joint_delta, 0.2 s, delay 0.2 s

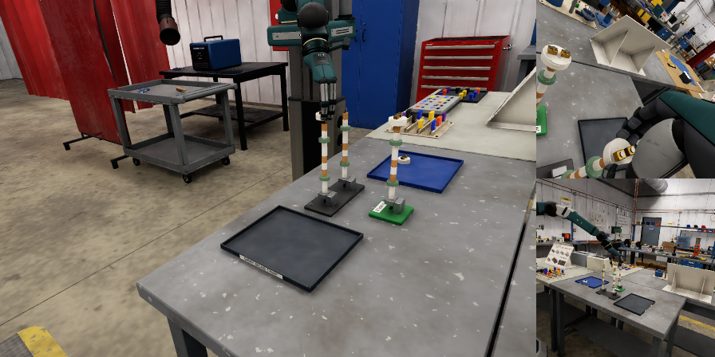R joints -38 74 47 22 -1, 661 489 263, 1 -1 -100, 78 63 0, 33, tips 15 22 124, 21 69 125, 5 71 125. Torso joints 877. Base. Camera 1386 901 473, -69 -59 -42, -62 78 -8

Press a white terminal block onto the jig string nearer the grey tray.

R500503497499500485t500511498i499495499m500494499 B500500500
